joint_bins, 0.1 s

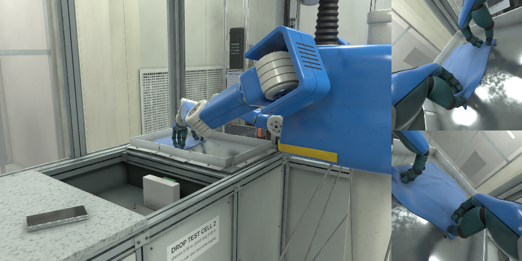R joints 39 17 4 68 18 -69 -4, 733 -261 20, 3 1 -100, 99 11 3, 15, tips 16 32 125, 21 62 126, 4 62 125. L joints 62 3 -42 48 28 -56 26, 713 -97 17, 3 -1 -100, -93 37 -3, 17, tips 15 -28 124, 21 -59 126, 4 -62 125. Torso joints 568. Base. Camera -297 1019 418, 62 -75 -21, -77 -63 -1

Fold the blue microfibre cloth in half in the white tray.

128 128 128 128 128 128 128 15 128 129 128 128 127 128 128 127 128 128 128 128 128 128 128 128 22 128 126 128 128 130 128 128 129 128 128 128 128 128
